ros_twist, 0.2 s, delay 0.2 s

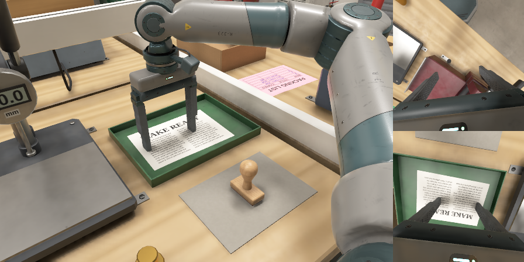R 381 -653 16, 0 0 -100, 71 71 0, 109. L 678 -79 245, 0 0 -100, 0 100 0, 128. Camera 213 -121 409, 16 -81 -57, -98 -17 -3

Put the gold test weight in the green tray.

right_twist: {linear: {x: 0.031, y: 0.032, z: 0.004}, angular: {x: 0.01, y: -0.01, z: 0.12}}
right_gripper: {position: 0.109}
left_twist: {linear: {x: 0.000, y: 0.000, z: 0.000}, angular: {x: 0.00, y: 0.00, z: 0.00}}
left_gripper: {position: 0.128}
